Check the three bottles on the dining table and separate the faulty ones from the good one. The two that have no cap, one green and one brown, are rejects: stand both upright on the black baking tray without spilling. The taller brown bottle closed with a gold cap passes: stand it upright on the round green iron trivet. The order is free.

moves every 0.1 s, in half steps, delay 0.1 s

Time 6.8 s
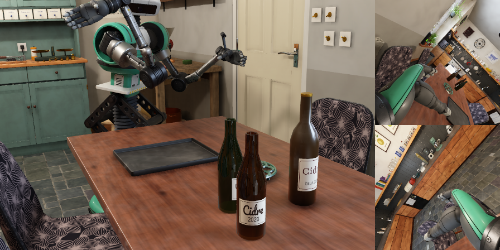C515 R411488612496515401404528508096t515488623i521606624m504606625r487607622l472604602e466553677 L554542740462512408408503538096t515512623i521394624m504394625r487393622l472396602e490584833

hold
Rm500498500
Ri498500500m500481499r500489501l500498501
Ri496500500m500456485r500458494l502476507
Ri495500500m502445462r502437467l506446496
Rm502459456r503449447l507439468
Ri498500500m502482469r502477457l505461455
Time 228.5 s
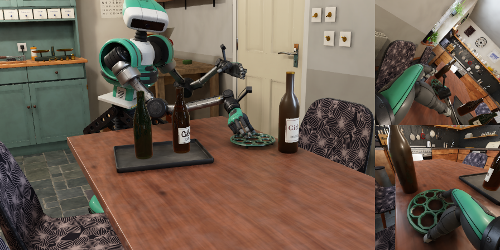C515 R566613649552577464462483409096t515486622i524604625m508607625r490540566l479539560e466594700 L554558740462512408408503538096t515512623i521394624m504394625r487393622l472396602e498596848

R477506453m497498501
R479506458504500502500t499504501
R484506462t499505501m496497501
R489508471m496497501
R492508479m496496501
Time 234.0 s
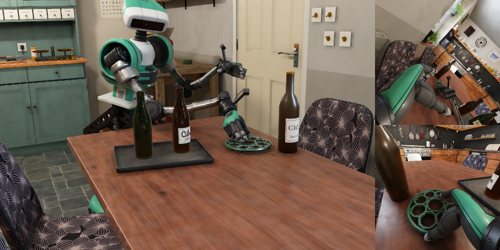C515 R560613637550578463462482409096t515487622i524604625m506606626r490540566l479539560e462595694 L554558741462512408408504538096t515512623i521394624m504394625r487393622l472396602e498596848

R496508485
R492508473502500501500m497492501
R488510462
R487508455
R485508443503502497500
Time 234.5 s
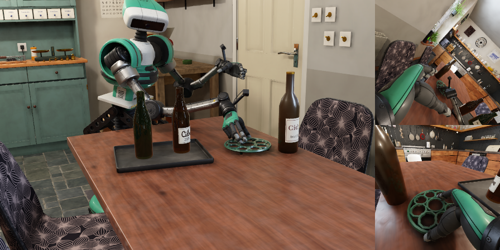C515 R559613632550578463462481409096t516487622i524604625m506605626r490540566l479539560e462595693 L554558741462512408408504538096t515512623i521394624m504394625r487393622l472396602e498596848

R487508435m498493501
R489508430501502494500
R492508427500502491500
R492508427500504489500t499505501m498494501
R492508427500504491500
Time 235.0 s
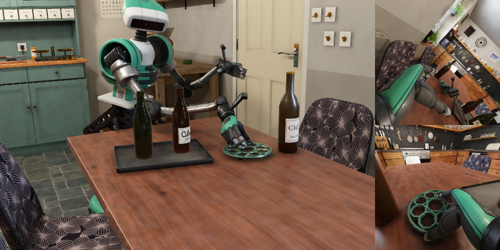C515 R557613617553576461461481410096t516487622i524604625m506605625r490540566l479539560e461593687 L554558741462512408408504538096t515512623i521394624m504394625r487393622l472396602e498596848

R495508426500504496500
R495508426503506499500
R495506430507508503500t499504500
R493506436508508508500m498494501
R494508443506506507500t499503500
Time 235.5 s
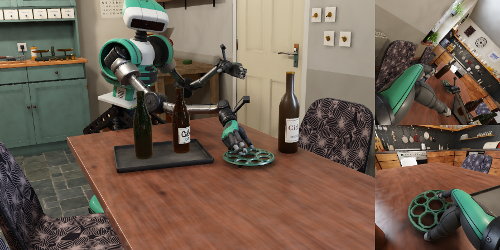C515 R556613597552575458456482412096t515489623i524604625m506606625r490540566l479539560e466584680 L554558741463512408408504538096t515512623i521394624m504394625r487393622l472396602e498596848

R494508454505506504500
R494508465
R495508476504502500500
R497508488504502500500
R496508494
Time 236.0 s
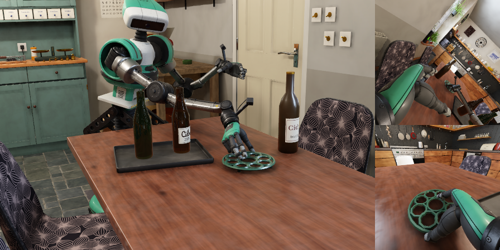C515 R555613588548577458454481413096t515489622i524604625m506606625r490540566l479539560e472572676 L554558741462512408408504538096t515512623i521394624m504394625r487393622l472396602e498596848

R497508497
hold
hold
hold
hold
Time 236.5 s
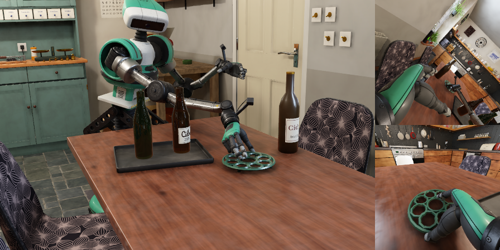C515 R555613588548577458454481413096t515489622i524604625m506606625r490540566l479539560e473572676 L554558741462512408408504538096t515512623i521394624m504394625r487393622l472396602e498596848

Rt500504501
hold
hold
hold
Rt501504501m497495501
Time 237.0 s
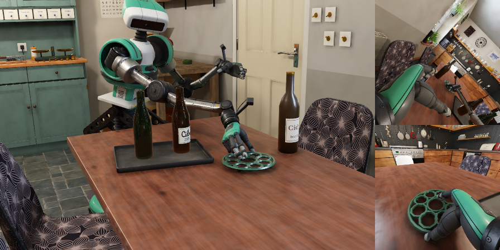C515 R555613588548577458454481413096t515488622i524604625m506606625r490540566l479539560e473572676 L554558741462512408408504538096t515512623i521394624m504394625r487393622l472396602e498596848

Rm497495502
hold
hold
Rm497496501
hold
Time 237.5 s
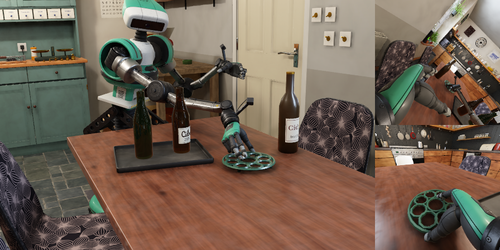C515 R555613588548577458454481413096t515488622i524604625m506606626r490540566l479539560e473572676 L554558741462512408408504538096t515512623i521394624m504394625r487393622l472396602e498596848

hold
hold
hold
Rm497496500
hold
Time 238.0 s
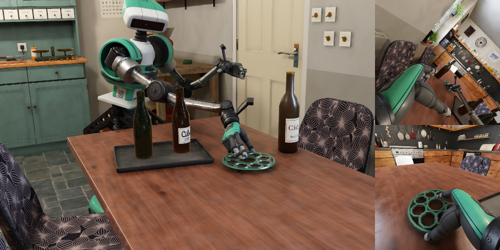C515 R555613588548577458454481413096t515488622i524604625m506606626r490540566l479539560e473572676 L554558741462512408408504538096t515512623i521394624m504394625r487393622l472396602e498596848

Rm497497500
hold
hold
hold
hold
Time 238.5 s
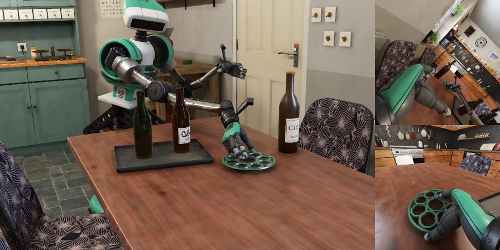C515 R555613588548577458454482413096t515489622i524604625m506606625r490540566l479539560e473572676 L554558741462512408408504538096t515512623i521394624m504394625r487393622l472396602e498596848

hold
Rm497497501
Rt501503501
hold
hold
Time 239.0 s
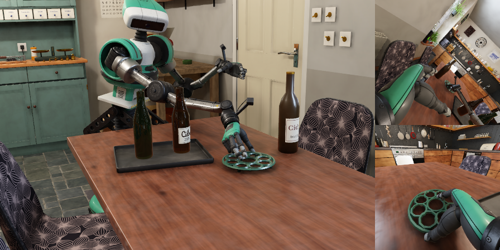C515 R555613588548577458454482413096t515488622i524604625m506606625r490540566l479539560e473572676 L554558741462512408408504538096t515512623i521394624m504394625r487393622l472396602e498596848

hold
hold
R497504497t501504501m497497501e497510497 L501506498
Re493530497 L501516498e503516499
Re492550494 L502526496e504528500
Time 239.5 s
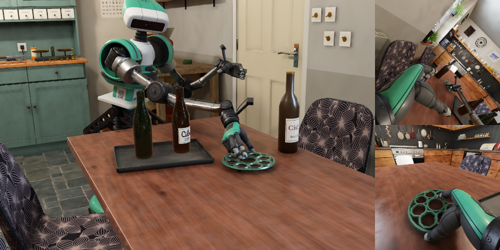C515 R555613588548577458454482413096t515489623i524604625m506606625r490540566l479539560e472572676 L554559741462512408408503538096t515512623i521394624m504394625r487393622l472396602e498596848

R499504497m497497501e492560494 L502532496e506536501
Re495564491 L501534498e508542501
Re497564492 L501534498e510544502
R499506497e500558491 L501532498501500503500e511542500
Re501548492 L498524499e508536501
